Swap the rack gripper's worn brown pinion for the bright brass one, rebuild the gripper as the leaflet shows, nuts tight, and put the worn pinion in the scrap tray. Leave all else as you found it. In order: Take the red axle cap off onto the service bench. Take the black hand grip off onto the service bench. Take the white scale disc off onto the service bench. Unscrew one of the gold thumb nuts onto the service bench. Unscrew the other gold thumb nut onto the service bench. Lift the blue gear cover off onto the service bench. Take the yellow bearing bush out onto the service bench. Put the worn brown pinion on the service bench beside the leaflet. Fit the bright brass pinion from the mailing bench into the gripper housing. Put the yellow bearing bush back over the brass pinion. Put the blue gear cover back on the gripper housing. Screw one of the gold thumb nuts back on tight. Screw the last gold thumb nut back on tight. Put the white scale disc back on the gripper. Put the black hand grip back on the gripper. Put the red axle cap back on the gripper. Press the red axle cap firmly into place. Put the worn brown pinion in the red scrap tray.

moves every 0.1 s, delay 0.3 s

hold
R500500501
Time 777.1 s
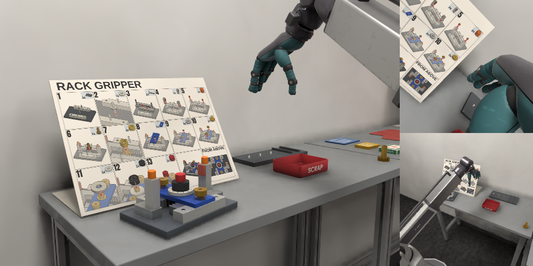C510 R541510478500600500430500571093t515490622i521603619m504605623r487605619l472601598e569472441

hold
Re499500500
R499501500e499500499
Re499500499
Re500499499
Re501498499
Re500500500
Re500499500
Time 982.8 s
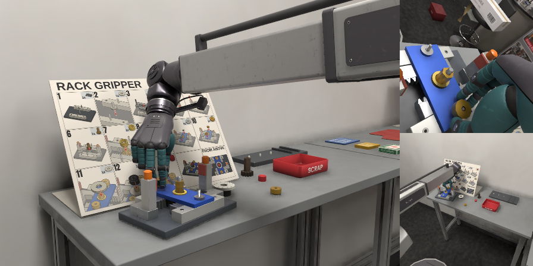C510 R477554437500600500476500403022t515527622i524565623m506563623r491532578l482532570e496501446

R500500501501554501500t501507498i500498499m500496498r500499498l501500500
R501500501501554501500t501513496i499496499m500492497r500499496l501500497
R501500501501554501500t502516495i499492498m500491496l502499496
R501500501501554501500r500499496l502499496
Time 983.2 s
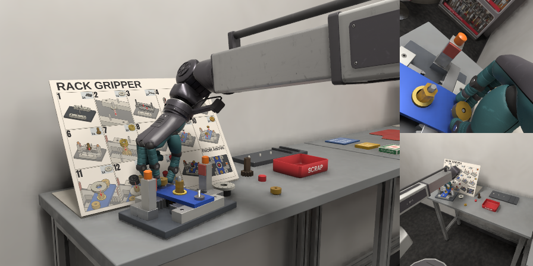C510 R477554437501600500418501443021t515526622i524561623m506563623r491532578l482532570e513500436

R500500501501554500500t504514496i498492498r500499496l502500496
R501500501501553500500r500499496l501499496
R501500501501553500500m499490496r500499496l501499496
R501500501501553500500t505513496r500499496l501499496
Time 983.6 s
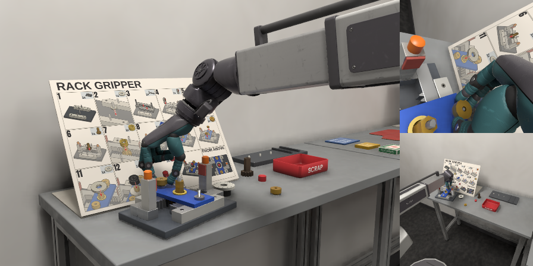C510 R477554437501600499401501517018t513529621i524561623m507563623r491531575l483531566e521500418

R501500501502554499500r500499496
R502500501502554499500m499488495r500499496l500500498
R503500501501554499500m499487495r500499496
R503500502501553499500
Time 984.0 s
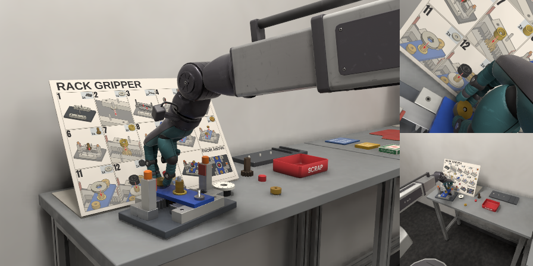C510 R477554437500600498440501580017t514530621i523561622m507564623r492529571l484530561e515500401

R503500502501544499500t507511497i498494499r500500496l501501499
R503499501501532499500t509512496i498493498
R500499500500518499500t510514496i499492498m500492497l500501499
hold
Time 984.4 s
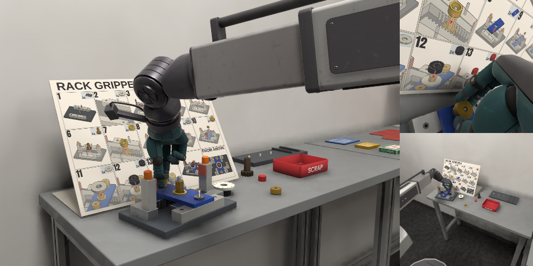C510 R477554437499600499512501599017t511530621i524561622m506564623r492528567l483530558e498500395

hold
R499500501500515499500t510514496m499493497r500501497
R499500501500529499500
R499500501499534499500
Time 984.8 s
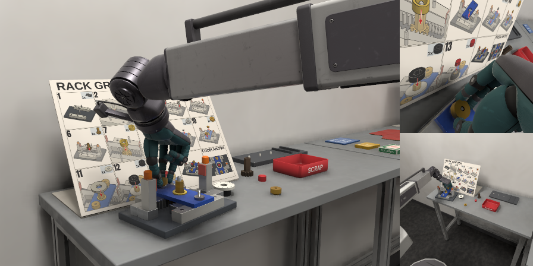C510 R478554437499600500541500591017t511529621i524562623m506561623r492528565l483531557e491500396

R500500500499533500500t506512496
R501500500500532500500t506513496i497493498m500491497
R501500500500531500500t508513496i497491498
R500500501499529499500m500492497
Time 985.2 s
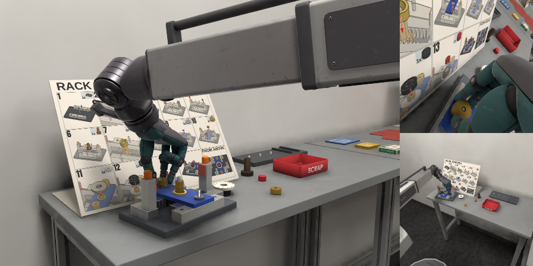C510 R477554437500600500567500574017t515530622i525561623m506562623r492529564l483531556e482500401

R500500501499526499500
R500500501499516500500t505512496i498493498m500493497
R500500500t504513496
R500500499500501500500t504514495i498493498m500492496
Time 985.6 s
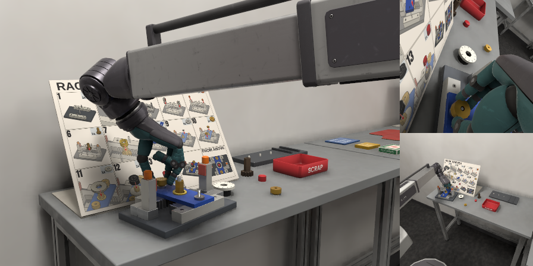C510 R478553437500600501593500538017t516529622i524561623m506561623r492529564l483531556e474501409

hold
hold
Rt503510497i499494499m500494498r500500499
R500500500t501503499i500498499m500498499
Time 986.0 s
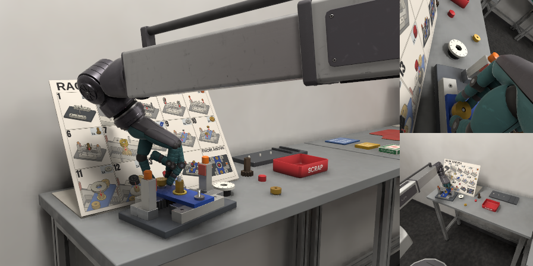C510 R478554437500600500597500524017t517529622i524561622m506562623r492529564l483531556e472501413

R500500500499499500500t500499500i499500500m500501500r499500500l499500500
Ri499501500r499500500l500500499
R500500500500497501500t500499500r500500499l501500500
R500500500500494501500i500501500m500501500r501500500l501500500
R500500500500483500500t501497500i500503500m500503500
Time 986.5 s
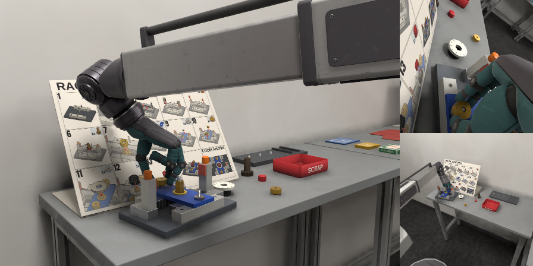C510 R478554437501600500597499525020t516528622i524562623m506564623r492529564l482531556e472501413

R500500501500471500500t500495500i500509500m500507500r500500503l500500502
R500500501500459500500t499496500i500510499m500507499r499499506l500500509
R500500501500450500500t499499500i500505499m500504499r499501509l500499509
R501500500500446500500t499501500i500500499m500501500l500501507
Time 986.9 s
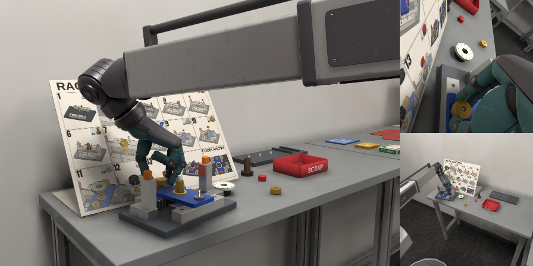C510 R477554437500600500591500540024t517526622i524565623m506566623r493529564l483531556e473501410

R501500500500445501500i500498500l500501503
R501500501501445501500r500501503l500501502
R500499501501445501500r500501503l500501502
R500499501500445501500r500501503l500501502
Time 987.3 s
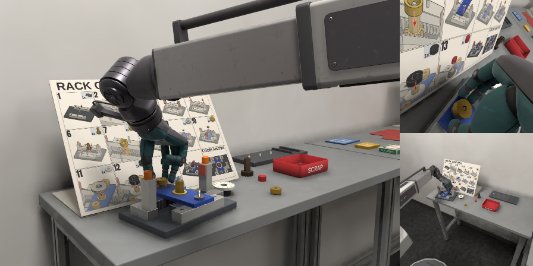C510 R477554437501600499544501590032t516524622i524571622m506571623r492530573l482531565e486500398

R500499501500445501500r500501503l500501505
R501499501500446502500
R501499501500447502500
R501499502500447502500
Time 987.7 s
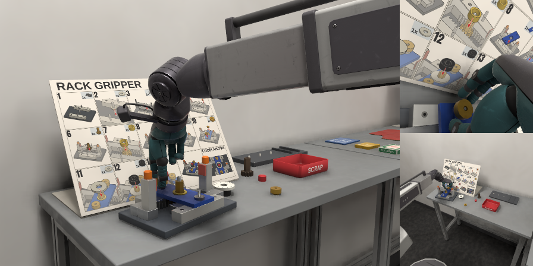C510 R477554437502600499467502594031t516525622i524570622m506571623r492531577l482532567e506500396

R500499502500447502500
R500499502500454502500
R500499502500463502500
R500499502499478501500
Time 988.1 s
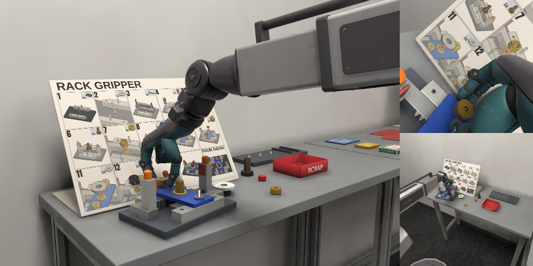C510 R477554437502600499416502554031t516525622i524570622m506571623r492531579l482532570e519500408

hold
hold
hold
hold
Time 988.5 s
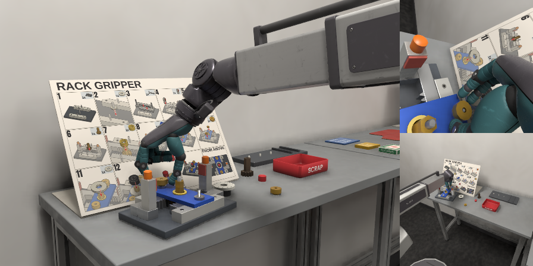C510 R477554437500600500400500503031t516525622i524570622m506571623r492531579l482532570e520500421

Ri500502500m500499500
R501500501t499504500i500498500m500495500
R501500501500501500500
Rt500504500m500495500
R500500500500501500500t500504500i500498500m500495500
R500500500500501500500t500499500m500495500
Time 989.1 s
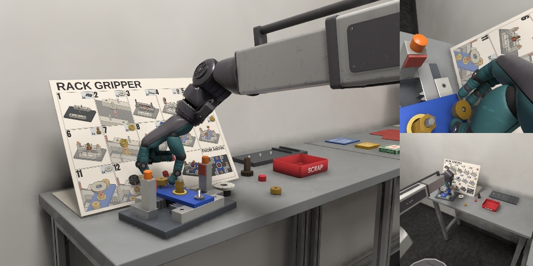C510 R477554437500600500400500503028t515526622i524570622m506568623r492531579l482532570e521500421

R500500501500503500500i500498501m500495500
R500500501500506500500m500500499
R500500501500515500500i500496500
R501500500500525500500i500493499m500501499
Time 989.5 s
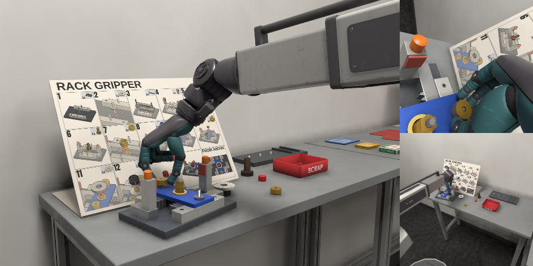C510 R477553437500600500400500505023t515527622i524568623m506564623r492531579l482532570e521500421

R501500500501531500500i500493499
R500500500501533500500t500501500i500499500m500501500
R500500501501534500500t501506498i499498499m500497499r500500498l500500499
R500500501500533500500t501512497i499495499m500494498r500499496l501499497
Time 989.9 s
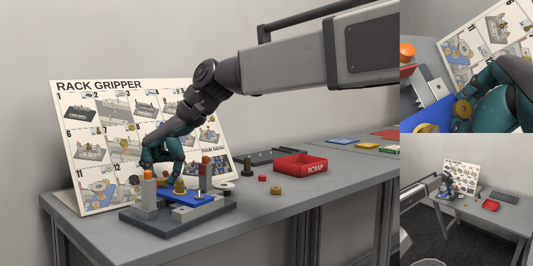C510 R477554437500600499405500531022t515527622i524563623m506565623r492531579l482532570e521500416

R500500501500530500500t502515495i498493498m500492497l502499496
R500499501501526500500t502513496i498492498r500499496l502499496
R500499501501517500500t504514496i498491498r500499496l502499496
Ri499492498r500499496l501499496
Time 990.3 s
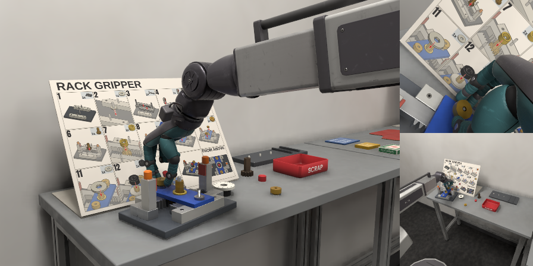C510 R477554437500600499429501571019t514529621i524563623m506564622r492531576l482532568e518500404

Rt506512497i499493499m499495499r500499496l501499496
Rt507514496i499493498m499494498r500499496l501500496
R500500501500502500500r500499496
R500500501500514500500r500499496l500500498
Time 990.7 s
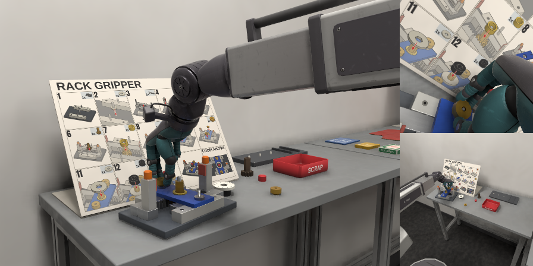C510 R477554437500600500445500583018t512530621i524562623m507563622r492530573l484530564e514500400

R500500501500528499500r500499496l500500498
R500500501500533499500
R501499501500533500500t505511497i498495499m500494498r500500496l500501499
R502499501500532500500t504509497i499496499m500494498l500501499
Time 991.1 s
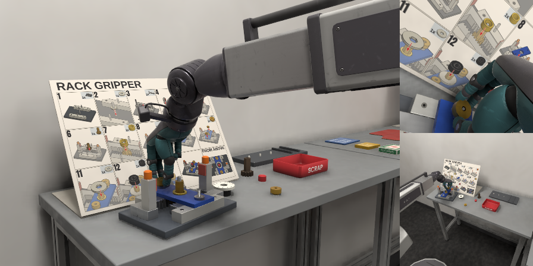C510 R477554437500600500456500590018t513530621i524561622m506563622r492529568l484530559e513500399

R501500502500531500500t505510497i498495499
R501500502500530499500t505511496i498493498m500493497r499501497
R500500501500526499500t506514495i498491498
R500500501500516500500m500495498
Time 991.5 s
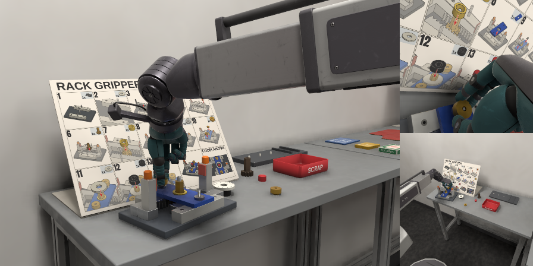C510 R477553437500600500501500600018t514530621i525562623m506563622r492528565l483531557e502500395

R499500501500506500500t508515495
Rt510515495i498493498
hold
R500500501t508511497i498495499m499496499r500500499
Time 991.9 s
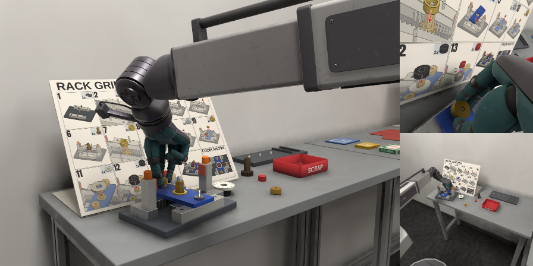C510 R478553437500600501531500595017t511529621i524561623m506562622r492529564l483531556e493500396

Rt503504499i500498499m500499499
Rt500499500i501500500m501500500r499500500l500500499
Rm500501500r499500500l499500500
Rt500499500i500501500m500501500r500500499l500500501
R500500500t501499500m500501500r501500500l501500501
R500497500t501497500i499503500m500503500l501500500
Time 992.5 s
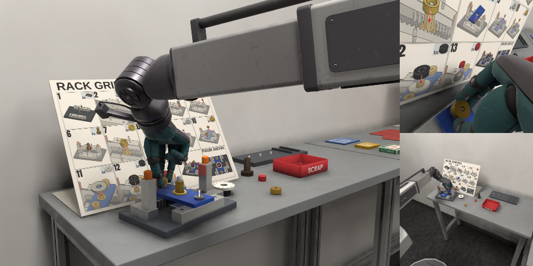C510 R478553437500600501531499595020t511528621i525562623m507563622r492529564l483531556e493500396

R500488500t502494500i499510500m500507500r500500503l500500502
R503477501499501500500t502494500i499512499m500508500r499501506l500500508
R513470505499503500500t503497500i500507499l500501510
R525469509500505500500i500502500l500500506
R537476513500507500500r500501503l500500505
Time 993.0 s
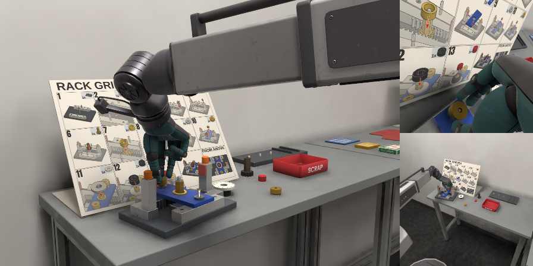C510 R478550437500600500531500595030t512523621i524569623m506569622r492529566l483531557e493498395

R546483516500508500500r500501503l500500505
R550491517500509500500r500501503
R551496517500510499500r500501503l500501503
R550500518500510499500l500501502
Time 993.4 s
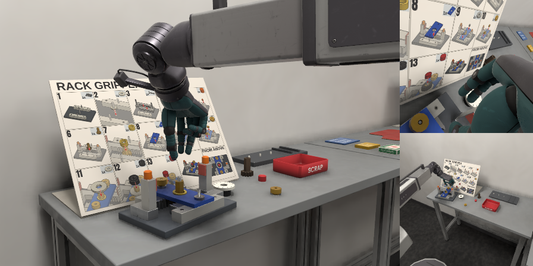C510 R489539441500600500539500592037t514522621i524573623m507573622r492530573l482531565e500488398

R549502519500510499500r500500502l500501502
R550505519500510499500l500501502
R550508518500509500500
R549516518500509500500
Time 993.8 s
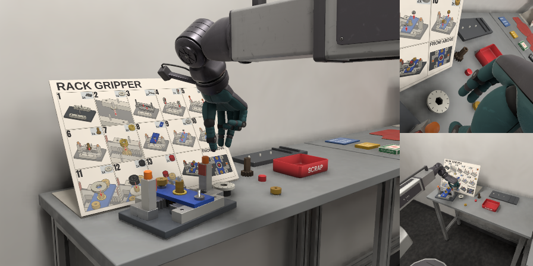C510 R510537448500600500551500586037t515522621i524573623m507573622r492531577l482532569e515486404

R545525517500509499500
R536535514500507499500
R527540510500505499500
R516537505
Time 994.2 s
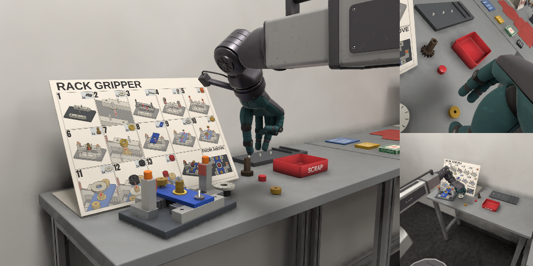C510 R531542456499600500562501578037t515522621i524573623m507573622r492531578l482532570e531489411

R507529502
R502516500501501500500
R501506500
hold
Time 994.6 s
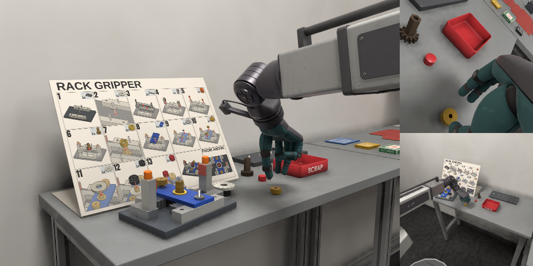C510 R541557459500600499567501574037t515522621i524573623m507573622r492531578l482532570e539501416

hold
R499507501
R499513501
R499514500
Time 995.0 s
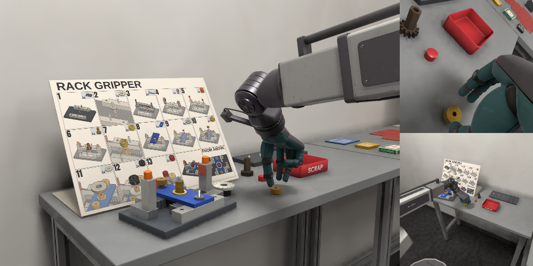C510 R542560459500600500568500574037t515522621i524573623m507573622r492531578l482532570e539505416

R500511500
R500506500
hold
hold
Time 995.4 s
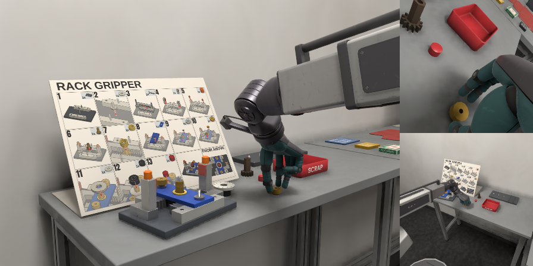C510 R541565459500600500568500574037t515522621i524573623m507573622r492531578l482532570e539508416

hold
Rt500501501i500497500m500499501
Rt500504501i500494500m500496501
Ri500494500
Rt500505500i500493500m500494500
Rt500505500i500494500m500494500
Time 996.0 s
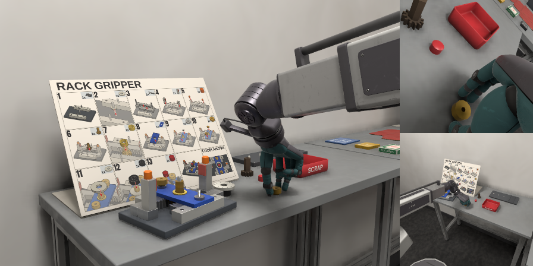C510 R541565459500600500568500574035t515522622i524572623m507573623r492531578l482532570e539510416

Rt500505499i500493499m500494499
Rt500505500i500494499m500494500
Rt500500499i500499500m500494500
Rt501505499i499499500m500498499
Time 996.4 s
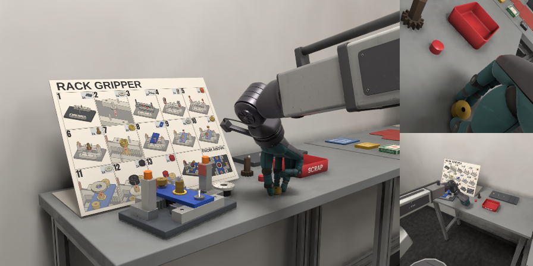C510 R541565459500600500568500574023t515527622i524564623m507566623r492531578l482532570e539510416

Rt502512496i499496499m499496497r500499497l501500498
Rt502516495i499494499m499496497r500499496l502499496
Rt501514496m499494498r500499496
Ri499493498r500499496l502499496
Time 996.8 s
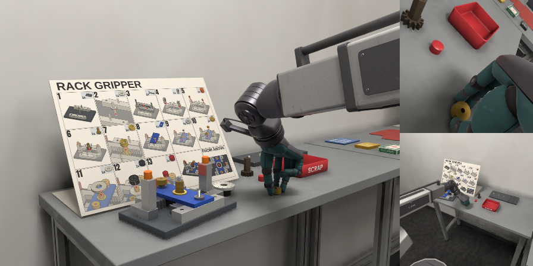C510 R541565459500600500568500574020t515528622i524562623m507563623r492531578l482532570e539510416

Rm500493497r500499496l501499496
Rr500499496l501499496
Rr500499496l501499496
Rm500494498r500499496l501500496
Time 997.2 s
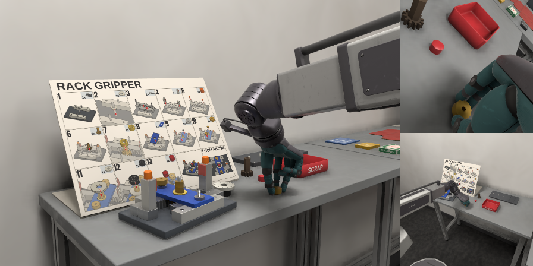C510 R541565459500600500568500574017t515530622i524562623m506563623r492530574l483531566e539510416

Rr500499496
R500499501r500499496
R500498501r500500496l500501498
R500497500
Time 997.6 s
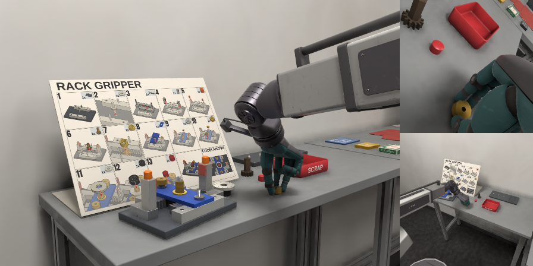C510 R541565459500600500568500574017t515530622i524562622m506563623r492529569l484530560e539510416

R500495500
R500493500r500500497
R500491501
R501491501
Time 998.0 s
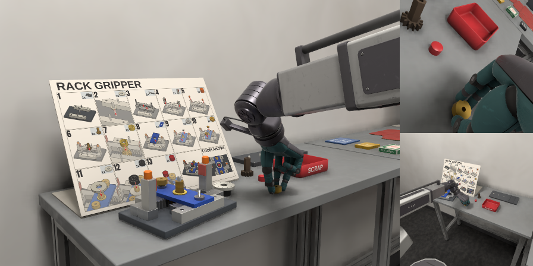C510 R541565459500600500568500574017t515530622i524562622m506563623r492528566l483531557e539509416

R500491501
R500494500
hold
hold
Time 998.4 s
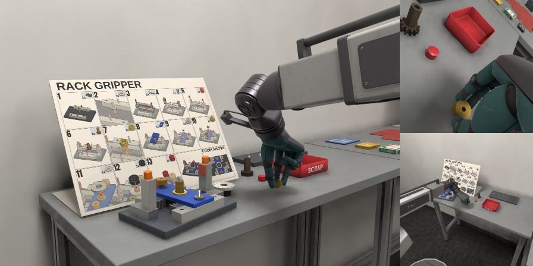C510 R542561459500600500568500574017t515530622i524562622m506563623r492528565l483531556e539506415

hold
R493498495500493500500
R486495488500484500500
R478492480500474500500
R472490475500466500500
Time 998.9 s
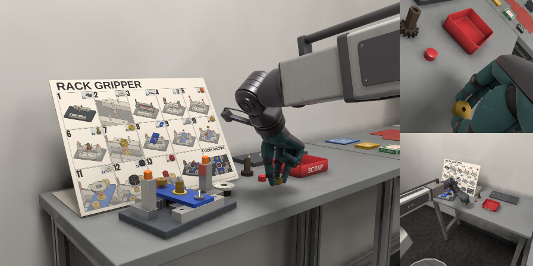C510 R542560459500600500568500574017t515530622i524562622m506563623r492528565l483531556e539505415

R467488470500460500500t500514495i498492498m500492497
R463487468499458501500t500516495i498491498
R464487469499460501500t501517494i498490498m500491496
R468489473500464501500
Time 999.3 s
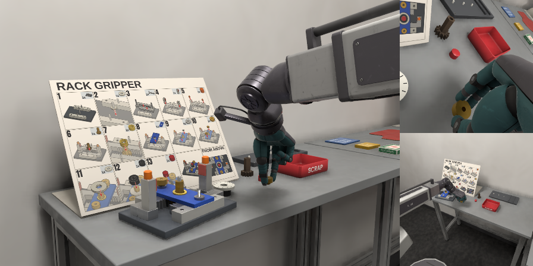C510 R533557451500600500539500592017t515530622i524562622m506563623r492528565l483531556e540502404

R474491480500471501500
R478493485500477501500t503518494i498492498
R476492485499476501500
R471490481499471501500
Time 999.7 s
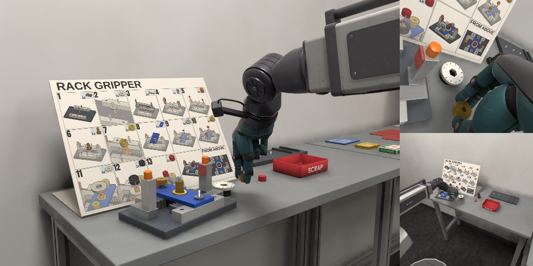C510 R519552438501600500483500599017t513530622i524561623m506563623r492528565l483531556e543497392

R469489477499467501500
R471489474499466501500
R477492477499471501500
R483497482499478501500
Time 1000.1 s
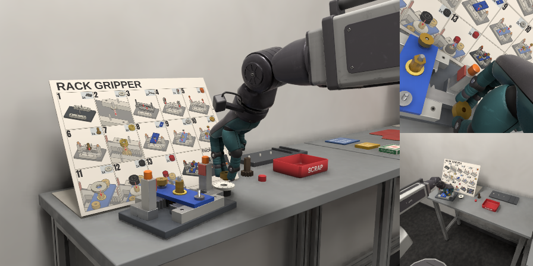C510 R508548430501600500448500586017t514530622i524561622m506562622r492528565l483531556e542495390

R489504489499486501500
R494510495499493501500
R497509499499497500500
hold
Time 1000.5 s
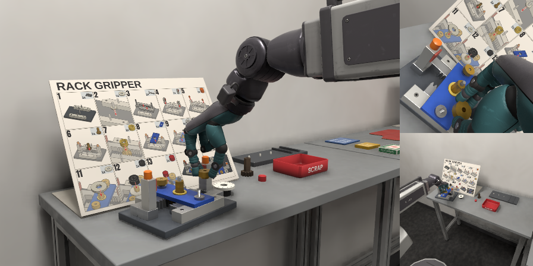C510 R499545421501600501418500558017t514530622i524561622m506562622r492528565l483531556e540492389

hold
hold
R498502502497500496500
R495505503494500491500
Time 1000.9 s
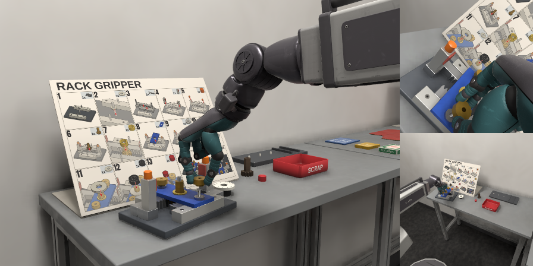C510 R497548419501600500415501552017t514530622i524561622m506562622r492528565l483531556e539494390

R494506504493500490500
R496505504494500491500
R499503502
R500501500499500498500
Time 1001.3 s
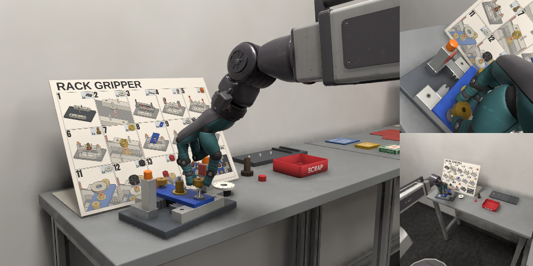C510 R496549419506600496415508552017t514530622i524561622m506562622r492528565l483531556e535494392

R502501500
R503501502
R503500501
R502500500501500501500
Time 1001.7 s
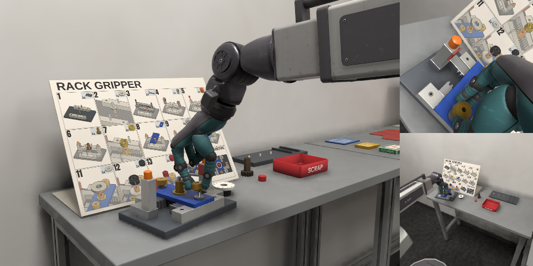C510 R496550419515598490416517551017t514530622i524561622m506562622r492528565l483531556e531493395

R502500499503500504500
R503500499505500508500
R502501499506500510500
R502502500505500509500
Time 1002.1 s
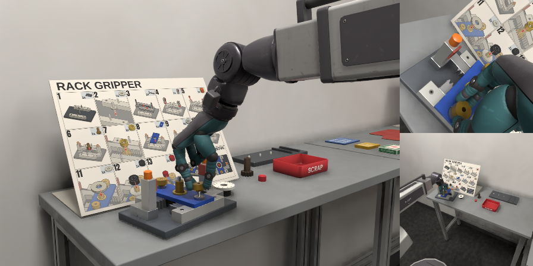C510 R496550419515598491416517551017t514530622i524561623m506563622r492528565l483531556e532494395

R501501500503500506500
hold
hold
R500501501500501500500
